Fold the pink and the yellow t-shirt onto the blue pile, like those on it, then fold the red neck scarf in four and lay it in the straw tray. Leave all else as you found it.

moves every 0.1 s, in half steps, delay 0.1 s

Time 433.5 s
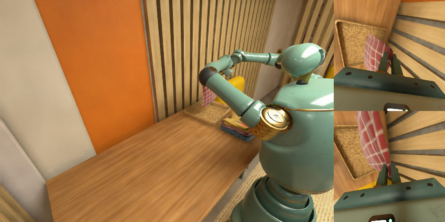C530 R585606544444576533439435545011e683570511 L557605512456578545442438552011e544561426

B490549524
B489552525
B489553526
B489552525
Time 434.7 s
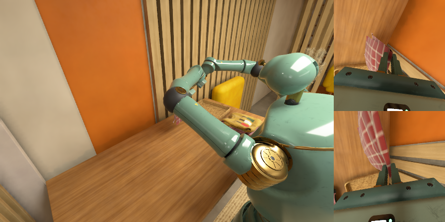C530 R527606494440576524432435535011e630570478 L505605458450578537434438542011e506561372

L499508496
hold
hold
hold
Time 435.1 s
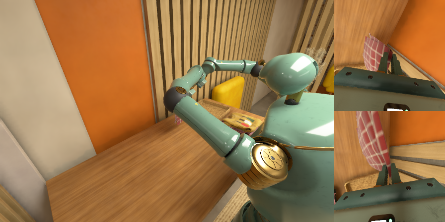C530 R527606494440576524432435535011e630570478 L505605458450578537434438542011e506561372

hold
R500500497 L500502497
R502502499 L502502499
hold
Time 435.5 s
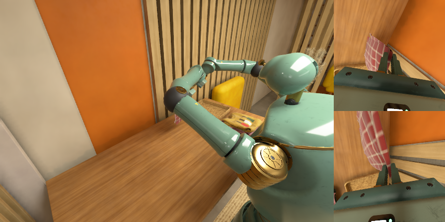C530 R527605494440576524432435535011e630570478 L505604458450578537434438542011e506561372

hold
hold
hold
hold
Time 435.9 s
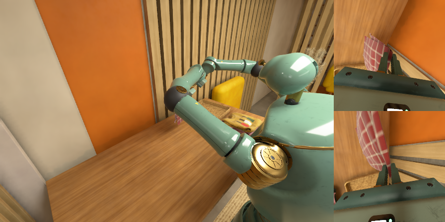C530 R527605494440576524432435535011e630570478 L506604458450578537434438542011e507561372

hold
hold
hold
hold
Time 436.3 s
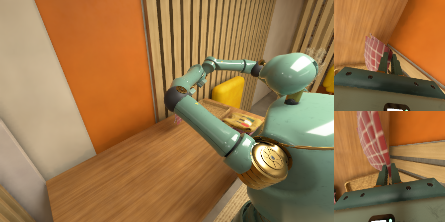C530 R527605494440576524432435535011e630570478 L506604458450578537434438542011e507561372

hold
hold
R514508492499512498500 L501508502499512498500
R528508485496524498500 L502508506496524498500
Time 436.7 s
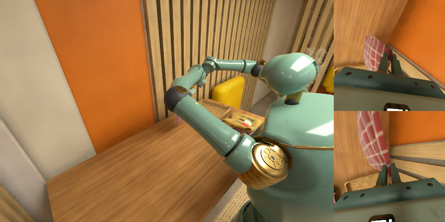C530 R527605494440576524432435535011e630570478 L506604458450578537434438542011e507561372

R532508480496530498500 L503508508496530498500
R533508481498530497500 L507508510498530497500
R532510480498528497500 L509510509499528498500
R529510479496528498500 L509510509497528500500
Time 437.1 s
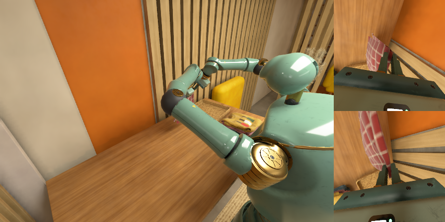C530 R535605490448578535441437551011e633565477 L506604461461580545444441558011e503564369

R531510478495530496500 L510510510496530498500
R531510478495530496500 L510512510496530498500
R531512481496528498500 L511512509498528497500
R532512480496528498500 L513510511498528497500
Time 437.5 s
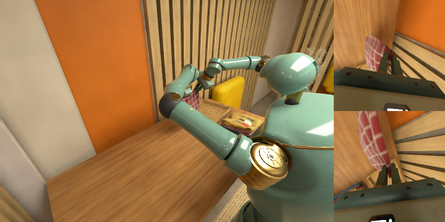C530 R541605486457580542452440564011e633562476 L508604463472582550457443570011e502566369

R532510480497528495500 L514510512496528498500
R528510480497528495500 L516510513496528498500
R528512478496530498500 L516510513496530498500
R528510478496530498500 L516512513498528497500
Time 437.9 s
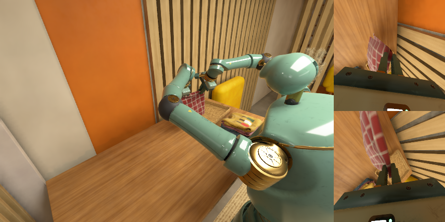C530 R548606482468582548466443575011e633559474 L511605467485584552472446579011e501568370

R528510478495528496500 L516512513498528497500
R527510476495528496500 L516510513496528498500
R529510475498528497500 L522510514497528500500
R530512476499528498500 L525512514500528500500
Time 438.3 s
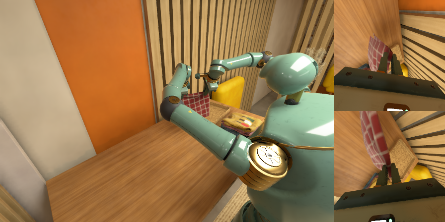C530 R555606477481584551483446582011e631555472 L514605470498586552489449585011e503570373

R530512474498528501500 L529514514500528500500
R530514474498526501500 L533514516498526501500
R532516472498526501500 L540516515498526501500
R534518471497528500500 L545518515498526501500
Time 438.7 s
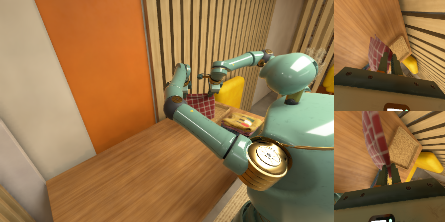C530 R562607471493584553503447585011e630553470 L521606475510586549510450586012e507572379

R532516470497528500500 L546518514500528500500
R532518470499528498500 L548518512500528500500
R531520471499526498500 L550518511498526501500
R530522474498526501500 L551518510498526501500
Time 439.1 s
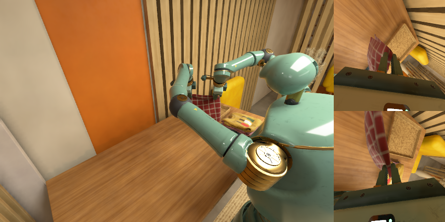C530 R569609465503585552519448583011e629552470 L531608478519587546526450583012e511574383

R529522475498528501500 L549520510498526501500
R527522476497528500500 L545522508498528501500
R524524475497526500500 L540524504500528500500
R521524478498528501500 L534526500499526498500
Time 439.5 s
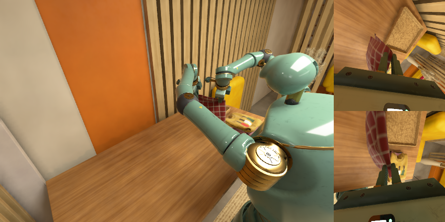C530 R575612459514586549537449578011e629553470 L542611481527588540544452576012e518575388

R518524480498528501500 L525526497498526501500
R516528481497526500500 L521528495498526501500
R509530481496518501500 L510530490497518502500
R501534477497508502500 L503534483495510503500
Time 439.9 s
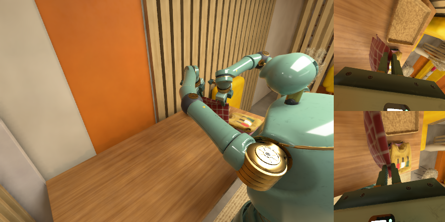C530 R580616454524587543554451569011e626557471 L548616481535588532560453565012e523578392

R491540470498506504500 L495540476495506503500
R483546463495506503500 L489544471496504505500
R477552460495504503500 L481550467496504505500
R470554458496504505500 L479554463495506503500
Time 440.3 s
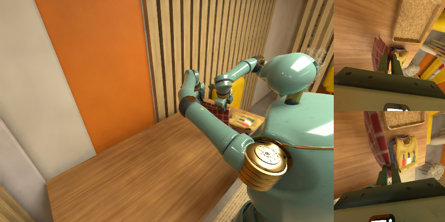C530 R578622448524588540558454567011e621562472 L547622477534590528564457564012e519580390

R466554458496506505500 L475554464495506503500
R465554461493506505500e457550494 L471556466495506503500
R466554463493502507500 L468556466493504505500
R465556464494500509500 L465554464493502507500
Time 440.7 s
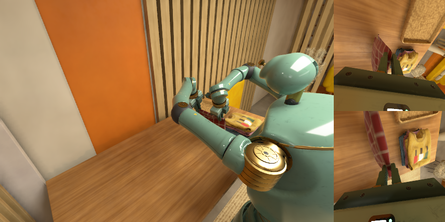C530 R571633439523590536562458566011e611571470 L542632469532592523568460562012e511584385

R461558462493500507500 L461554462493500507500
R458560461491500509500 L457560460493500507500
R456558462493500510500 L455560461491500509500
R457556464494500509500 L455558461491500509500
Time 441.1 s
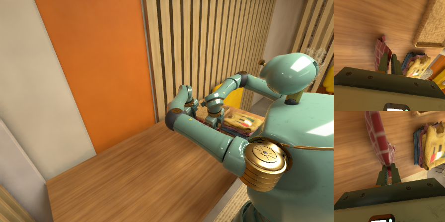C530 R562644431518593531564465568011e603582467 L533643461527594518570467564012e504588379

R458560461495500506500 L457560460495500506500
R457562460496500505500 L459562460496500505500
R458564461496498505500 L459562460
R461564462496498505500 L459560460497500502500
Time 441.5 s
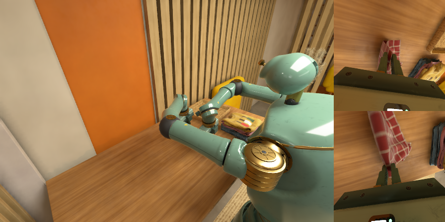C530 R552655422514595528566470569011e595591461 L523655452523596514571474565012e499592373

R461558462496500505500 L461556462495500503500
R461554462 L461552466496500505500
R461550466500500503500 L462548468
R464546469 L465544468
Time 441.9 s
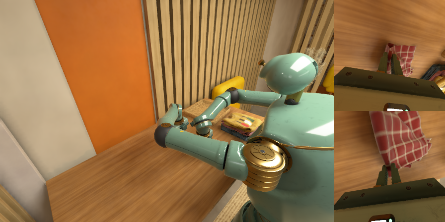C530 R542667412512596525566474570011e586601450 L513666443520597511572477566012e493598365

R466542470e479530461 L467542467
R466538470 L468540469
R468532472 L470534472
R473530475 L473528472
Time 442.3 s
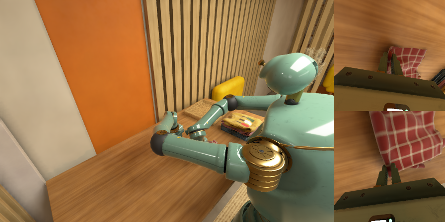C530 R535674406511596525566474570011e582606443 L506673436520597511572477566012e491600360

R485520486 L483520483
R497512495
hold
L503508500
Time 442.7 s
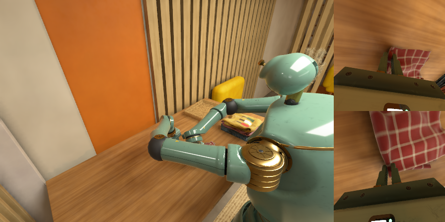C530 R531677403511596525566474570011e580608438 L502676433520597511572477566012e489601356

hold
hold
R499514498500500500514 L499514498500500500514
R496520498500500500523 L498518497500500500522
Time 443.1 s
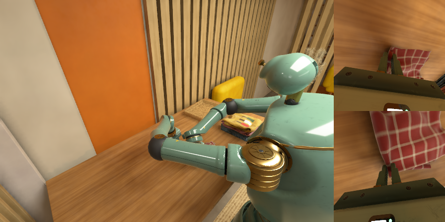C530 R531677403511596525567474570011e580608438 L502676433520597511572478566012e489601357

R498518497 L498516497
R500510497 L499508498
R502492499 L500490500
R503472500 L501470502
